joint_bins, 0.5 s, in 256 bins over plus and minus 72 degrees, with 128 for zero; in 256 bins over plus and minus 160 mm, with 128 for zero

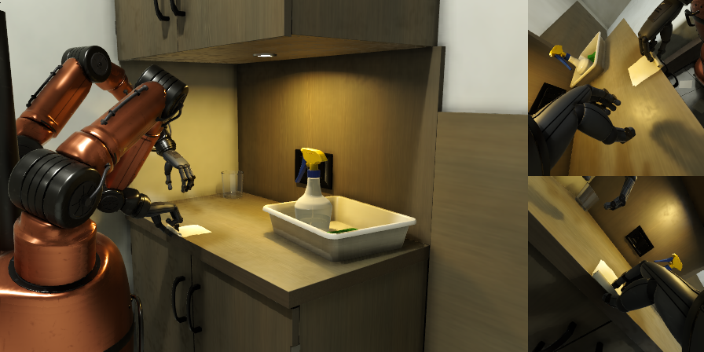R joints -32 65 22 124 -126 84 152, 388 129 10, 42 0 -91, 91 0 42, 1, tips 13 28 104, 14 47 105, 4 37 62, -8 34 55. L joints 1 33 -31 93 -139 -61 59, 480 283 93, 0 0 -100, -34 94 0, 45, tips 13 -10 104, 18 -68 105, 4 -68 105, -10 -68 102. Torso joints 133. Camera -165 -1016 381, 59 79 -17, 80 -60 -1

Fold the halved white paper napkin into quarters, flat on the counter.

130 122 131 129 132 123 123 0 128 130 127 129 124 127 129 128 125 127 128 126 128 128 128 128 128 128 128 142 128 128 128 128 128 128 128 128 128 128 128 128 128
